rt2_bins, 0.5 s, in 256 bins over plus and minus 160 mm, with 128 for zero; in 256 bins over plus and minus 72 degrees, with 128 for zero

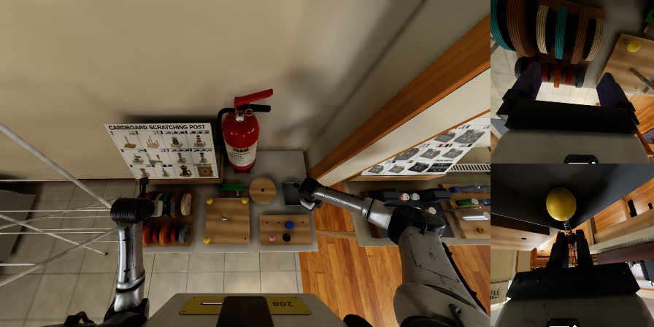R 314 -342 20, -33 -38 -87, 75 -66 0, 16. L 287 347 189, 14 1 -99, 1 -100 0, 94. Base. Head 0 69. Camera 216 0 872, 36 0 -93, 0 -100 0

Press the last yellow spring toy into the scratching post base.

0 130 129 133 128 128 128 255 128 128 128 128 128 128 0 128 128 128 128 128
